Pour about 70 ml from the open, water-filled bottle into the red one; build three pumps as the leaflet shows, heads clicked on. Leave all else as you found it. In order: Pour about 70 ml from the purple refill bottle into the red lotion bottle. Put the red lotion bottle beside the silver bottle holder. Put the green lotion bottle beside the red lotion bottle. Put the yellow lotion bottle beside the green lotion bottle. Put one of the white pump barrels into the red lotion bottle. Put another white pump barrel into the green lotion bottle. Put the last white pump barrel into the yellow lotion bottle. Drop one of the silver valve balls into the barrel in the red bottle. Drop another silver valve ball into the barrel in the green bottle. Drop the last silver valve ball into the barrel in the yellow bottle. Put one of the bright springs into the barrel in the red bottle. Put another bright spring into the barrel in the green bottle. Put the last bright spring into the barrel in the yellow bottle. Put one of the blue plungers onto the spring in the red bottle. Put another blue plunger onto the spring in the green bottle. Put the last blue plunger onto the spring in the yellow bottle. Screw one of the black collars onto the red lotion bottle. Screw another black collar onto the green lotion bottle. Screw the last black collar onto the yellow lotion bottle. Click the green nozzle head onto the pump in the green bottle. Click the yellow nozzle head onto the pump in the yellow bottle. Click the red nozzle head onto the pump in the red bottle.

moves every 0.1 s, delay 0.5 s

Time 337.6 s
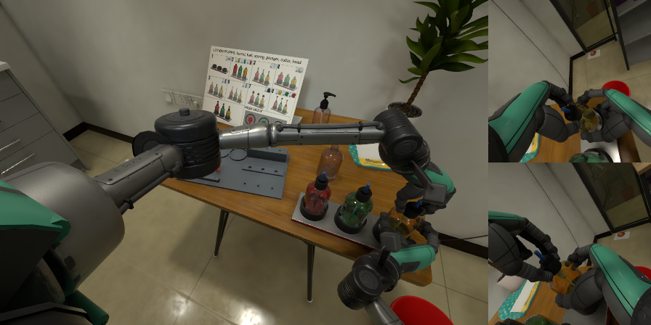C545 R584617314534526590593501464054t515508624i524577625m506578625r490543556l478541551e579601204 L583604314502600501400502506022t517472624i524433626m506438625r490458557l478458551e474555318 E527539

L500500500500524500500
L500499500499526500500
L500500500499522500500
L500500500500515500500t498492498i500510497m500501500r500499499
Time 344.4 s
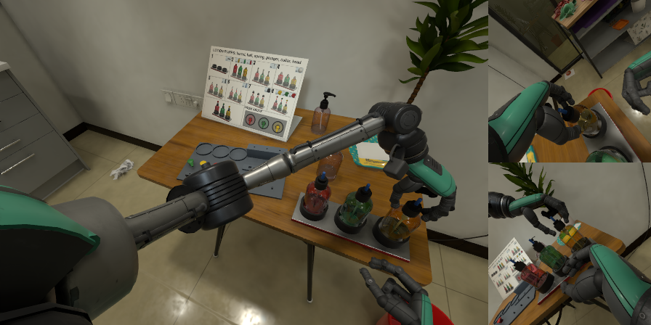C545 R558621290450514585586500551015t515532624i523562625m506562625r490540566l479539560e603576179 L583604314503600499412503548040t515480624i524425625m506426625r490460566l479461560e484572304 E527539

L498466501500499500500t500498500i500502500m500502500r500499500
L495468502500498500500t500498500m500501500r500499500
L489476505500497500500t500494499i500503500m500503500r500500499l500500499
L483486509500496500500t501500500i500501500m500500501r500501500l500501500
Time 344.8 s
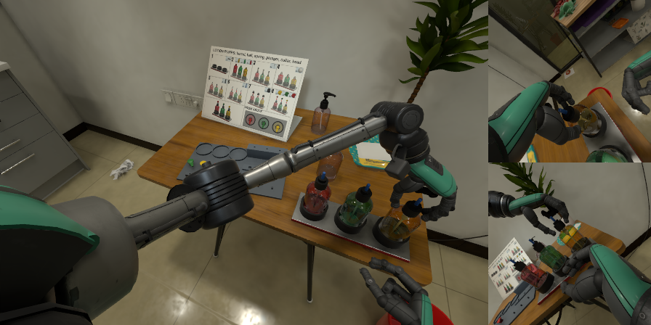C545 R558621290450514585586500551015t515532624i523562625m506562625r490540566l479539560e603576179 L583603314502600500412502548040t515480624i524425625m506426625r490460566l479461560e484572304 E527539

L473494514499495500500t500496500i500503500m500502500l500500499
L463498519499493500500t500503501i500500501m500501500r500500501l500500501
L456500523499492500500i500499500m500501500
L452500525500492501500i500499500
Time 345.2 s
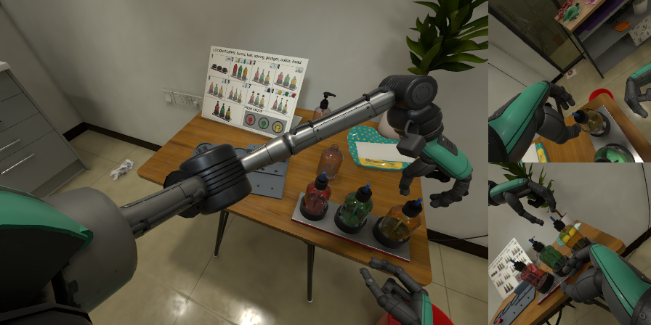C545 R558621290450514585586500551015t515532624i523562625m506562625r490540566l479539560e603576179 L582590315502600501411502546035t515477624i524428625m506427625r490459566l479461560e484567308 E527539

L451500525500491501500t500501500e460512503
L451499526500491501500
L451500526500491501500
L451500526499491501500
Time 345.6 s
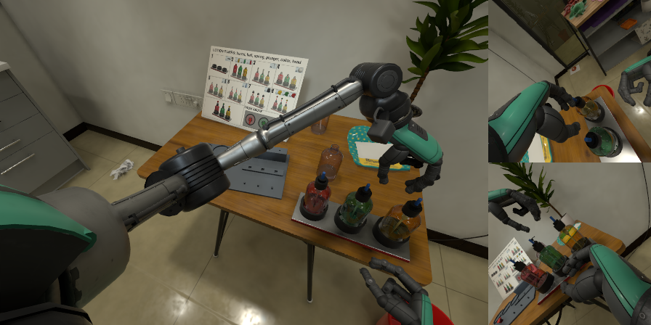C545 R558621290450514585586500551015t515532624i523562625m506562625r490540566l479539560e603576178 L569588321503600500408502538031t515475624i524430626m506429625r490460566l479461559e474569312 E527539

L451503526499491501500
L451507526500492501500
L452511525500491501500
L453514524500491500500
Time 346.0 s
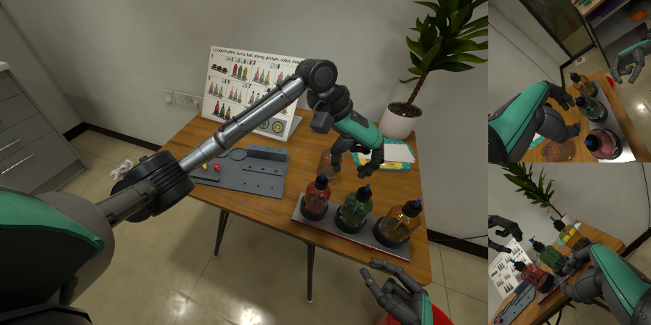C545 R558621290450514585586500551015t515532624i523562625m506562625r490540566l479539560e603576179 L549588332502600501403502526033t515477625i524429626m506429625r490460566l479461560e457574313 E527539

L453517524500491500500
L453518525500491501500
L454518525499491501500
L454519525500491501500
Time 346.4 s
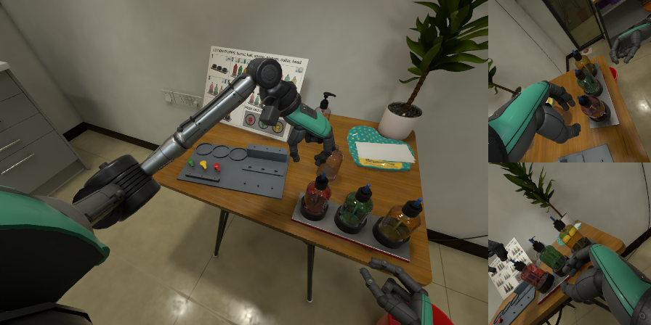C545 R558621290450514585586500551015t515532624i523562625m506562625r490540566l479539560e603576178 L531589342502600501401501515033t515477625i524429626m506429625r490460566l479461560e440575313 E527539

L454519524500491500500
L453518524500491500500
L453518524500491501500
L454519524500491501500
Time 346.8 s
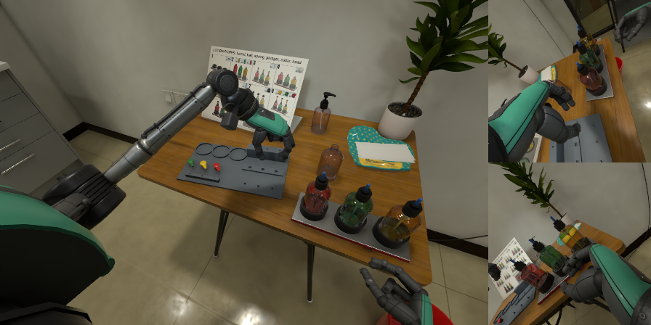C545 R558621290450514585586500551015t515532624i524562625m506562625r490540566l479539560e603576178 L510597353501600501400501500033t515477625i524429626m506429625r490460566l479461560e424576308 E527539

L454519524500491501500
L454518525500491500500
L454518525500491500500
L454518524501491501500
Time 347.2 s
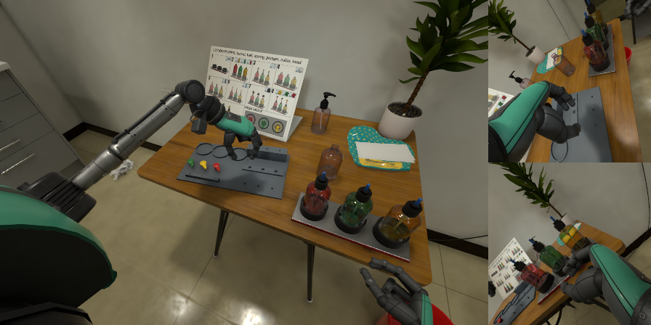C545 R558621290450514585586500551015t515532624i523562625m506562625r490540566l479539560e603576178 L490605363501600500401501487033t515477625i524429626m506429625r490460566l479461560e413574302 E527539

L454518524501491501500
L455517523500492501500
L462515520500493501500
L470513516500494501500
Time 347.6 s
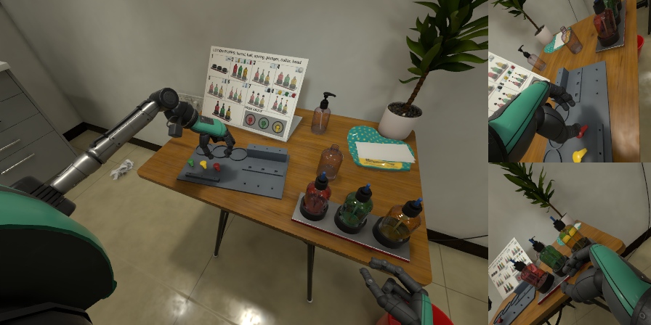C545 R558621290450514585586500551015t515532624i523562625m506562625r490540566l479539560e603576178 L471613374501600500403501474033t515477625i524429626m506429625r490460566l479461560e406573299 E527539

L480513511501496500500
L488512506501498500500
L495508502
L498503501500499501500
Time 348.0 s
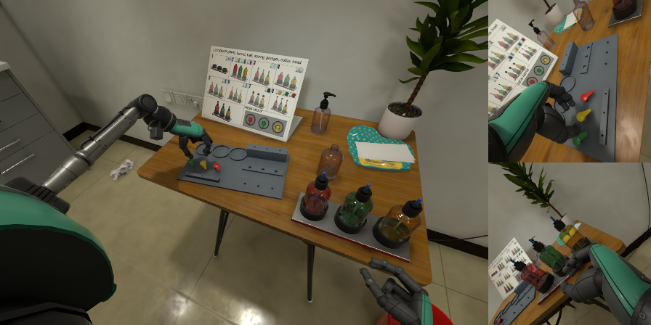C545 R558621290450514585586500551015t515532624i523562625m506562625r490540566l479539560e603576179 L452620383500600500407500463033t515477625i524429626m506429625r490460566l479461560e405572298 E527539

hold
hold
L501508500
L501517500500499500500
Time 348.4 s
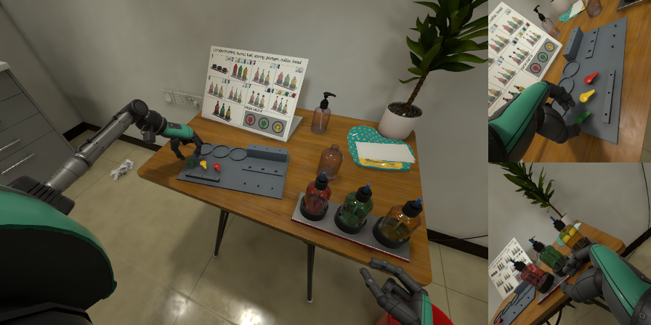C545 R558621290450514585586500551015t515532624i523562625m506562625r490540566l479539560e603576178 L445626387501600500409501458033t515477625i524429626m506429625r490460566l479461560e406572299 E527539

L501519500
L500515500
L500508500
hold
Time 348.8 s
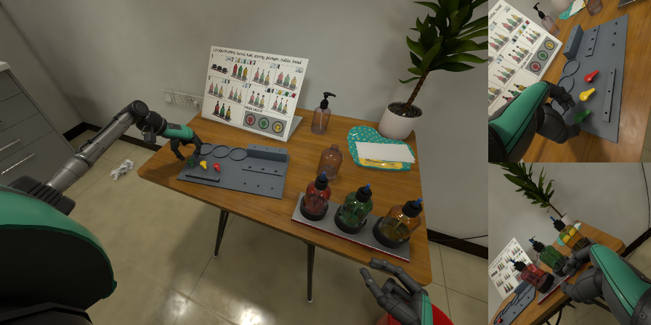C545 R558621290450514585586500551015t515532624i523562625m506562625r490540566l479539560e603576178 L445626388500600500409500458033t515477625i524429626m506429625r490460566l479461560e406572299 E527539

hold
Lt500497500i500503500m500503500
Lt500494500i500506500m500505500
Lm500505500
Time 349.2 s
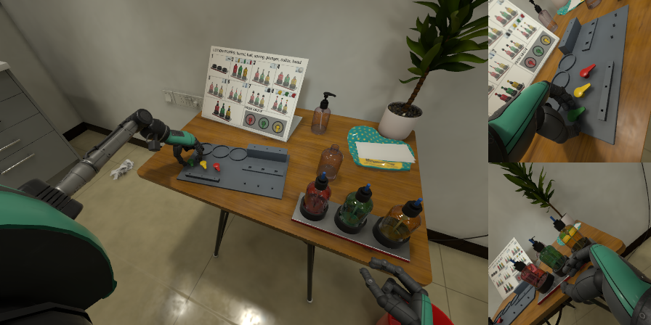C545 R558621290450514585586500551015t515532624i523562625m506562625r490540566l479539560e603576178 L445633388500600500410500457033t515477625i524429626m506429625r490460566l479461560e408575299 E527539

Lt500494500i500506500m500505500
Lt500494500i500506500m500505500
Lt500494500i500506500m500505500
Lt500493500i500506500m500505500
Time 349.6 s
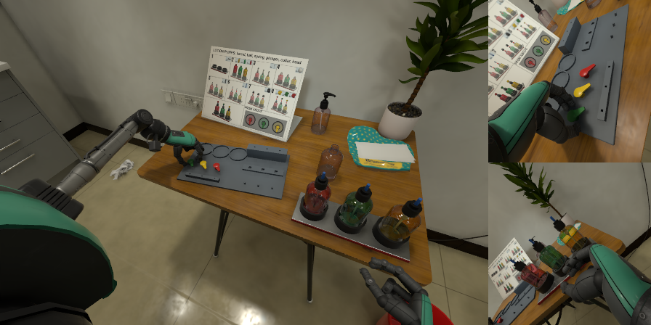C545 R558621290450514585586500551015t515532624i523562625m506562625r490540566l479539560e603576179 L445633388500600500410500457031t515477625i524430626m506431625r490460566l479461560e409575299 E527539

Lt500492499i500506500m500505500
L501500500t500491499i500506500m500506500
L504491498t500497499i500501499m500506500
L508480496500501499500m500506500
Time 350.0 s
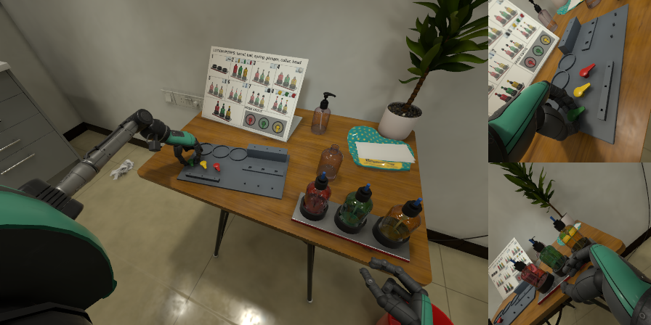C545 R558621290450514585586500551015t515532624i523562625m506562625r490540566l479539560e603576179 L445633388500600500410500457019t515472625i524438626m506437626r490460566l479461560e408575299 E527539

L517473491500503499500t501492498i499506498m500501499
L525475486500506499500t501489498i499508499m500501498r500500498l500500498
L535479482499508499500t501491498i499506499r500500497l501500497
L541482479499508499500t501493498r500500497
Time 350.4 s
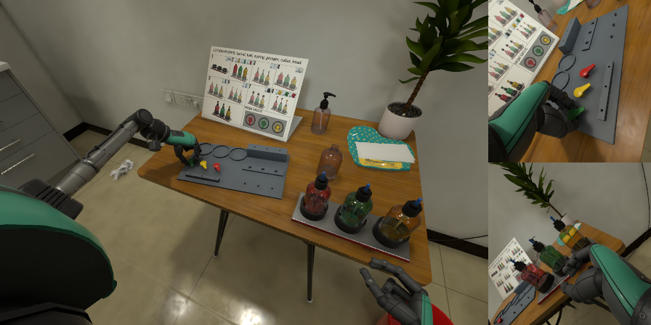C545 R558621290450514585586500551015t515532624i523562625m506562625r490540566l479539560e603576179 L445633388500600500410500457011t514469626i525442627m506444626r490460566l479461560e408575299 E527539

L545482477499509499500i498506498r500500497l501500497
L545481475499509499500t502492498m500502499
L545480476499509499500i498506498r500499498l500499498e506500506
L545482476499509499500r500499498
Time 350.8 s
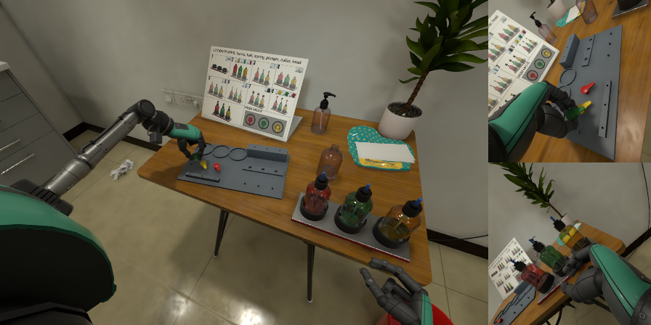C545 R558621290450514585586500551015t515532624i523562625m506562625r490540566l479539560e603576179 L453623383501600501407501462008t514467625i525443627m506446625r490460565l478461559e405573298 E527539

L545481477499509499500l500499499
L545481476499509499500r500499498l500499499
L545481476499509499500
L545482476499509500500
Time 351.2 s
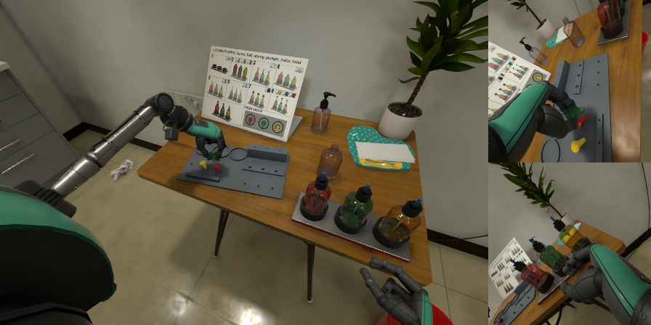C545 R558621290450514585586500551015t515532624i523562625m506562625r490540566l479539560e603576178 L471615374501600500403501474007t514467625i525443626m506446625r490460562l479461556e406574298 E527539

L545481476499509500500
L545481476499509499500
L545481477499509499500
L545481477499509499500
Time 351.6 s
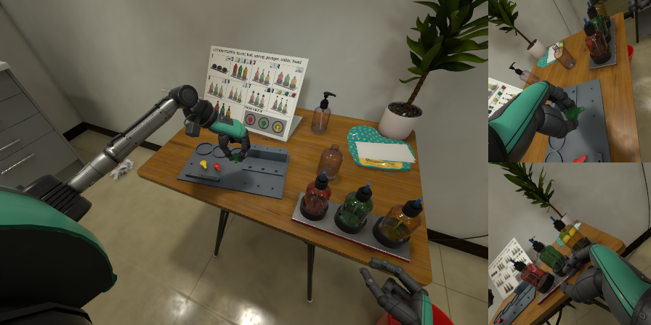C545 R558621290450514585586500551015t515532624i523562625m506562625r490540566l479539560e603576178 L488608365502600499401502485007t514467625i524443626m506446625r490459560l479459554e411575301 E527539

L545481476499509499500
L545482476499509499500
L546483476499509499500
L546485476499509500500
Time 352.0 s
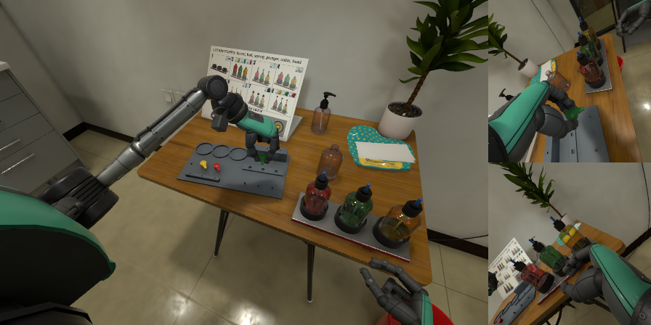C545 R558621290450514585586500551015t515532624i523562625m506562625r490540566l479539560e603576178 L509599354502600497400502500007t514467625i524443626m506446625r490458559l479459554e421576306 E527539

L547489476499509500500
L547492475500509499500
L546494476500508499500
L543495477500508499500
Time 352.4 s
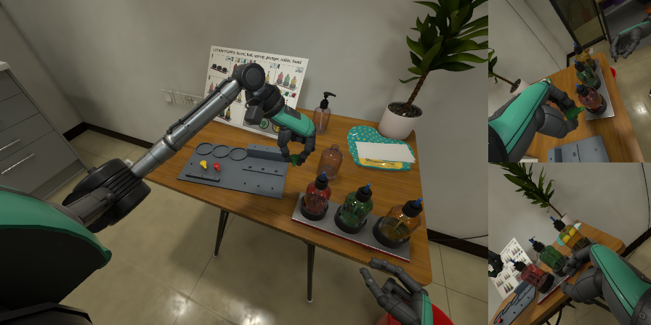C545 R558621290450514585586500551015t515532624i523562625m506562625r490540566l479539560e603576178 L527592344502600496401503513007t514467625i524443626m506446625r490458559l479459554e435576311 E527539

L536497481500507499500
L528499485500505499500
L518504491500503499500
L510507494
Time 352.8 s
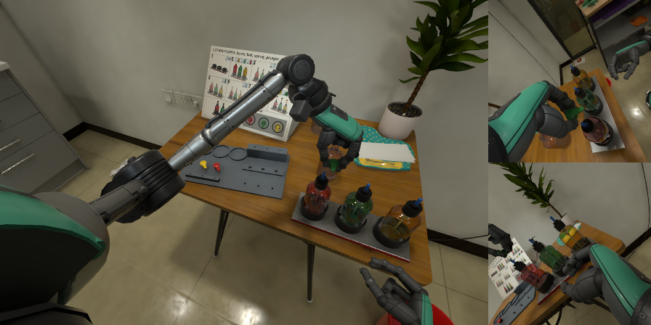C545 R558621290450514585586500551015t515532624i523562625m506562625r490540566l479539560e603576178 L547588333502600494403503526007t514467625i524443626m506446625r490458559l479459554e452574314 E527539

L504506497
L501503499500500500500
hold
hold
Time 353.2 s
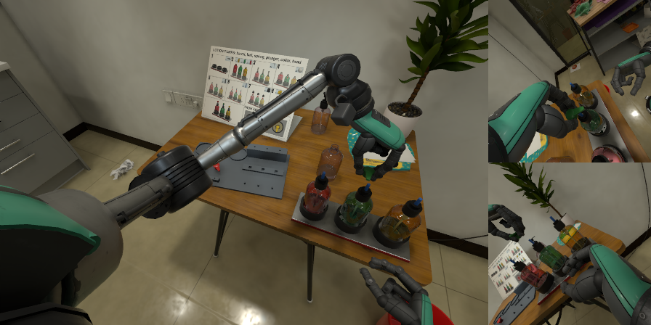C545 R558621290450514585586500551015t515532624i523562625m506562625r490540566l479539560e603576178 L561587326502600494406504534007t514467625i524443626m506446625r490458559l479459554e465572313 E527539

L500503500
L500507499
L500508499
L500506500
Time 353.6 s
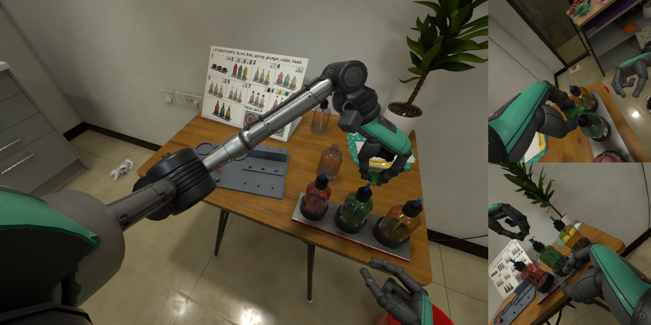C545 R558621290450514585586500551015t515532624i523562625m506562625r490540566l479539560e603576178 L563589325502600494406504535007t514467625i524443626m506446625r490458559l479459554e467572312 E527539

L499505500
L499504500
L500503500
hold
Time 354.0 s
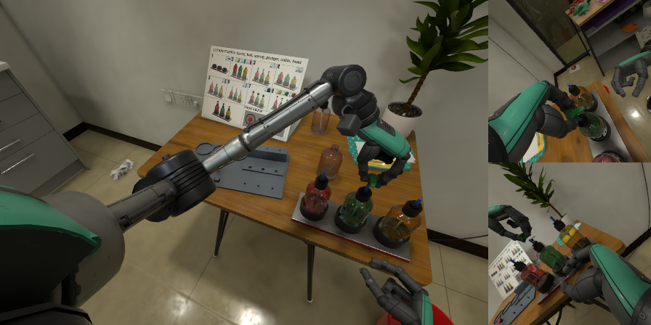C545 R558621290450514585586500551015t515532624i523562625m506562625r490540566l479539560e603576178 L563591325502600494406504535007t514467625i524443626m506446625r490458559l479459554e467573312 E527539

hold
hold
L499499500500501499500
L499498500500502499500
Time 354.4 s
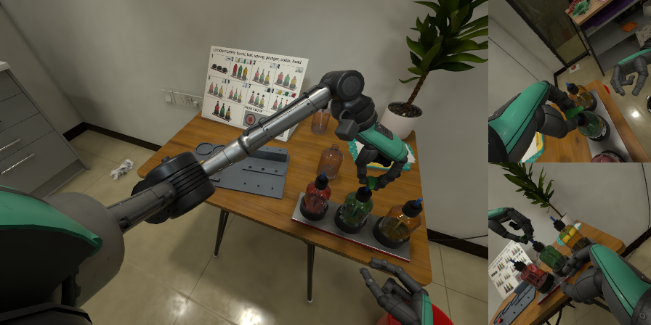C545 R558621290450514585586500551015t515532624i523562625m506562625r490540566l479539560e603576179 L563593325502600494406504535007t514467625i524444626m506446625r490458559l479459554e467574312 E527539

L500498500500502499500
L502498500
hold
L500500500
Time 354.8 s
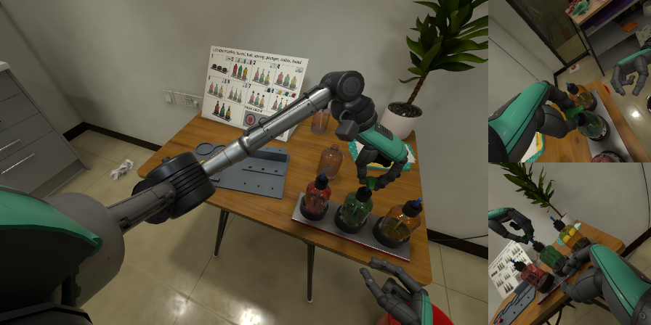C545 R558621290450514585586500551015t515532624i523562625m506562625r490540566l479539560e603576179 L563593325502600494406504535007t514467625i524444626m506446625r490458559l479459554e467574312 E527539

L500502500
L500503500
L500503500
L500504500
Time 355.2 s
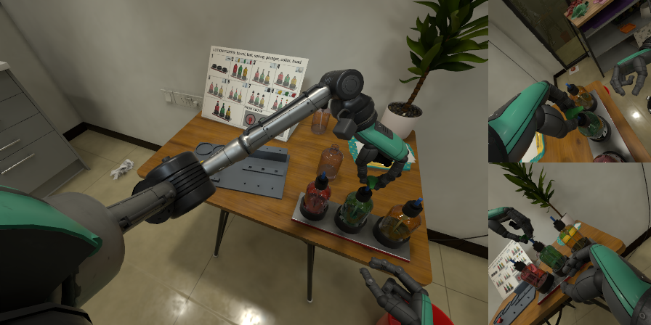C545 R558621290450514585586500551015t515532624i523562625m506562625r490540566l479539560e603576178 L563592325503600494407505537007t514467625i524444626m506446625r490458559l479459554e467574311 E527539

hold
hold
hold
L500500500501501500500
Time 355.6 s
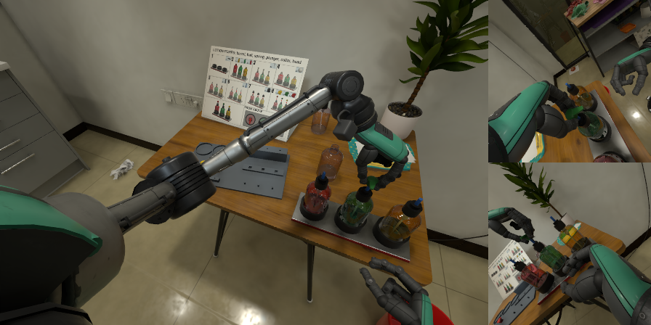C545 R558621290450514585586500551015t515532624i523562625m506562625r490540566l479539560e603576178 L563593325503600494407505537007t514467625i524444626m506446625r490458559l479459554e467574311 E527539

L500498500502502499500
hold
L501499501
hold
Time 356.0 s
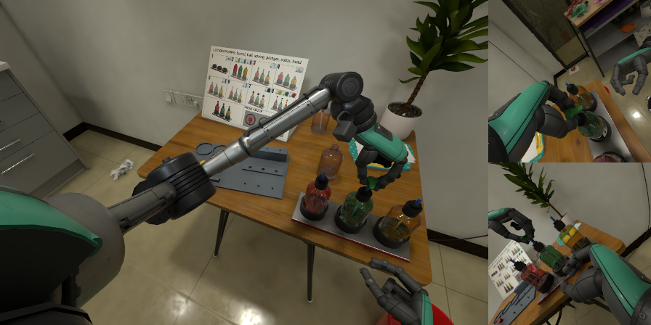C545 R558621290450514585586500551015t515532624i523562625m506562625r490540566l479539560e603576179 L563593325503600494407505537007t514467625i524444626m506446625r490458559l479459554e467574311 E527539

hold
L500501500
L500503500
L500504500
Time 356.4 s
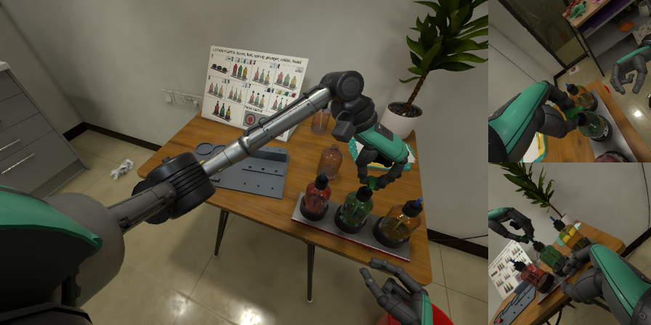C545 R558621290450514585586500551015t515532624i523562625m506562625r490540566l479539560e603576178 L563593325504600496408505539007t514467625i524444626m506446625r490458559l479459554e467574311 E527539

L500504500
L500504500
hold
hold
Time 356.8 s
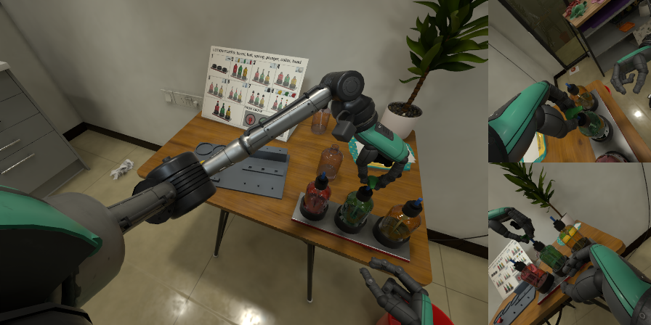C545 R558621290450514585586500551015t515532624i523562625m506562625r490540566l479539560e603576178 L563593325504600496408505539007t514467625i524444626m506446625r490458559l479459554e467574311 E527539

hold
L499501500
L499499500500499500500
L499499499
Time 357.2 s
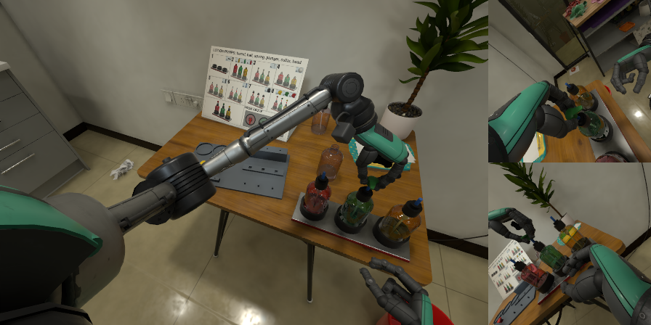C545 R558621290450514585586500551015t515532624i523562625m506562625r490540566l479539560e603576179 L564593325504600496408506539006t514467625i524444626m506446624r490458559l479459554e467574311 E527539

L500499498
L500500498
hold
L500502500
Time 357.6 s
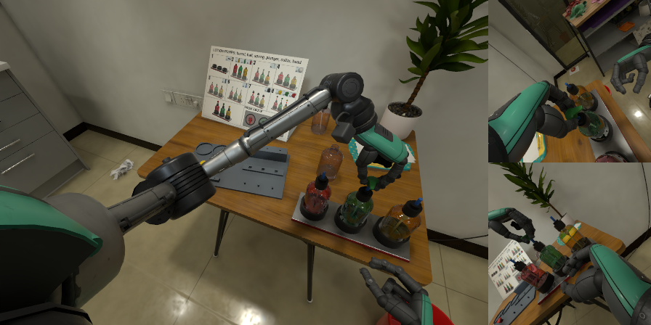C545 R558621290450514585586500551015t515532624i523562625m506562625r490540566l479539560e603576179 L563593325504600496408505539006t514467625i524444626m506446624r490458559l479459554e467574311 E527539

L500503500
L499504500
L499505500
L500504500500500500500
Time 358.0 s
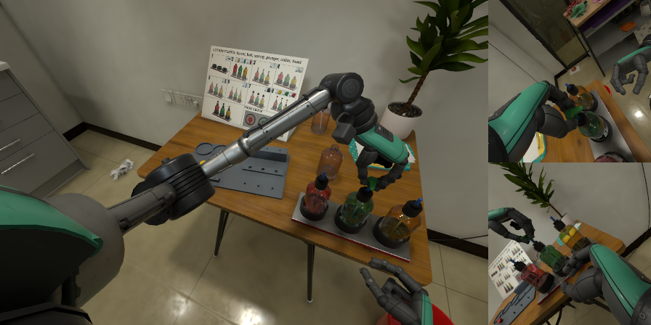C545 R558621290450514585586500551015t515532624i523562625m506562625r490540566l479539560e603576178 L563593325504600496408506538006t514467625i524444626m506446625r490458559l479459554e467574311 E527539

hold
Lt501492498m500500501
hold
hold
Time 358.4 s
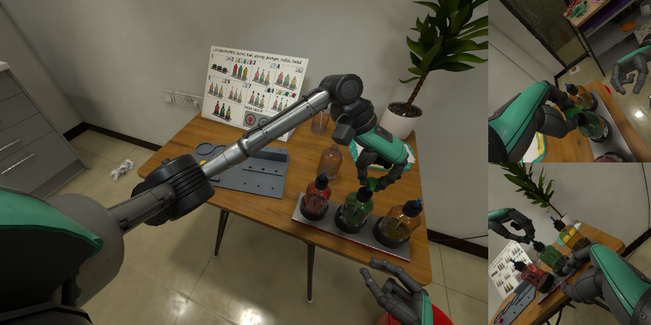C545 R558621290450514585586500551015t515532624i523562625m506562625r490540566l479539560e603576179 L563594325505600496408506538006t514467625i524444626m506446624r490458559l479459554e467575311 E527539

Lt501494499i499505499
Lt501498500i500502500
R500500500 Lt500501500i500499500m500499500
Lt500501500
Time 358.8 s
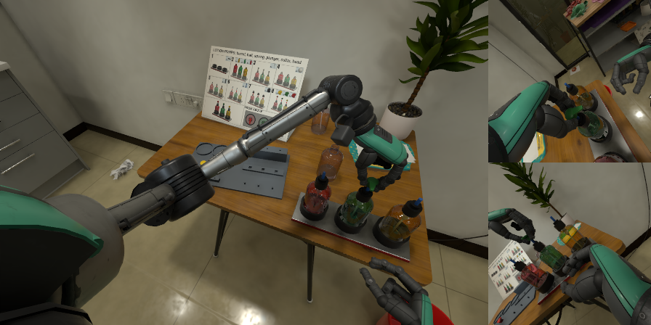C545 R558621290450514585586500551015t515532624i523562625m506562625r490540566l479539560e603576179 L563594325505600496408506538006t514466625i524444626m506446625r490458559l479459554e466575311 E527539

L500501500t500502500i499498500m500497500
Lt500503500i500497500m500497500
Lt501505500i500493500m500492500r500500501l500500501
Lt501510500i500488500m500487500r500501503
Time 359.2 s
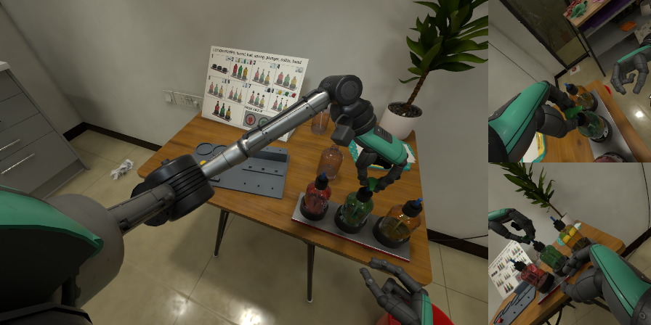C545 R558621290450514585586500551015t515532624i523562625m506562625r490540566l479539560e603576179 L563594325505600496408506538007t513467625i525443627m506446625r490458559l479459554e466575311 E527539

Lt501508500i500489499m500488500r500501505l500500502
Lt501504500m500492500r500501505
Li500498499r500500502l500500502
Lr500500502
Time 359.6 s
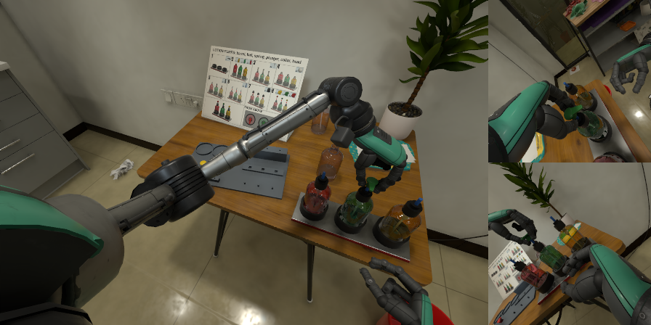C545 R558621290450514585586500551015t515532624i523562625m506562625r490540566l479539560e603576178 L563595325504600496408506538013t513469625i524441626m506443625r490458559l479459554e466575311 E527539

L500499500l500500502
L500494500
L500489500l501502502
L500485500
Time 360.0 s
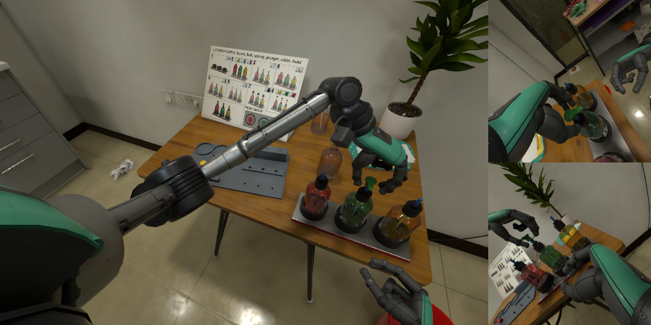C545 R558621290450514585586500551015t515532624i524562625m506562625r490540566l479539560e603576178 L563595325504600496408506538033t514477625i524429625m506430625r490460565l478459556e466575311 E527539

L500485499
L500487499501500499500
L499489499502500499500
hold
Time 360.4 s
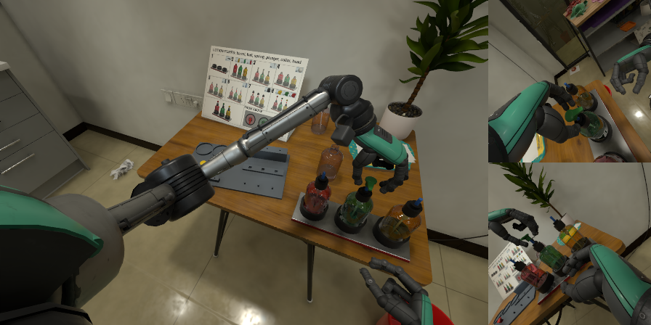C545 R558621290450514585586500551015t515532624i523562625m506562625r490540566l479539560e603576178 L563593325504600496408506538033t515477625i524429625m506429625r490460566l478459558e466575311 E527539

L500498500501500500500
L500500500
Lt500493499i500504500m500505500
hold
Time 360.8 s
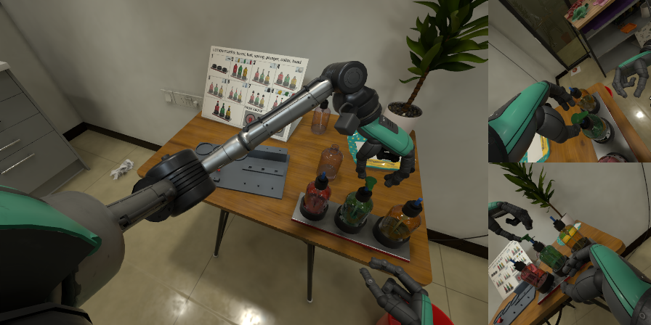C545 R558621290450514585586500551015t515532624i523562625m506562625r490540566l479539560e603576178 L563588324505600497408506538033t515477625i524429625m506429625r490460566l479461559e467573312 E527539

Lt500494500i500504500m500505500
Lt500496500i500504500m500505500
Lt500497500i500504500m500505500
Lt500496500i500504500m500505500
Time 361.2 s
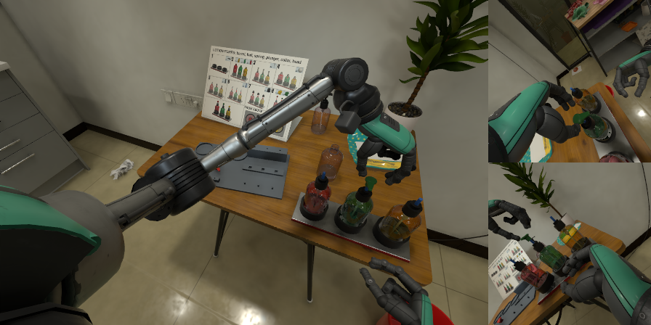C545 R558621290450514585586500551015t515532624i523562625m506562625r490540566l479539560e603576178 L563587324505600498408506538033t515477625i524429625m506429625r490460566l479461559e467572312 E527539

Lt500496500i500505500m500505500
Lt500496500i500504500m500505500
Lt500496500i500505500
Lt500497499i499501499m500502499
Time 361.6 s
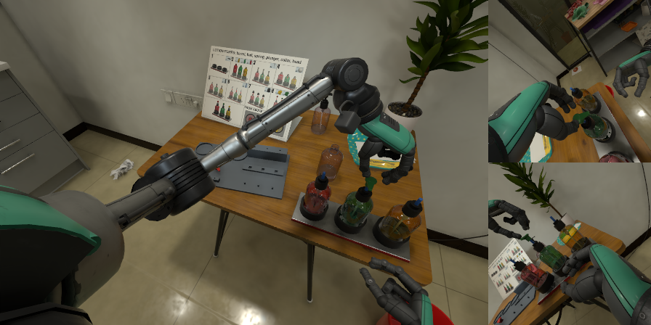C545 R558621290450514585586500551015t515532624i523562625m506562625r490540566l479539560e603576178 L563587324505600498408506538019t515469624i524435625m506436625r490460566l479461559e467572312 E527539

Lt501490497i499505499m500505498r500500498l500500499
Lt500498500i500501500m500501500r499500500l500500501
Lt501494498i500504499m500503499r500500499l500500499
Lt501489496i499506498m499505498r500500497l500500497
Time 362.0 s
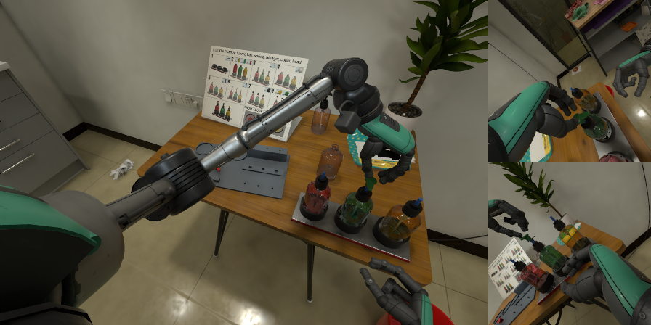C545 R558621290450514585586500551015t515532624i523562625m506562625r490540566l479539560e603576178 L563587324505600498408506538008t515465624i524440625m506443625r490460566l479461559e467572312 E527539

Lt500504501i500499501m500498501r500500501l500500501
Ll500500502
Lr500500502l500500502
L500501500
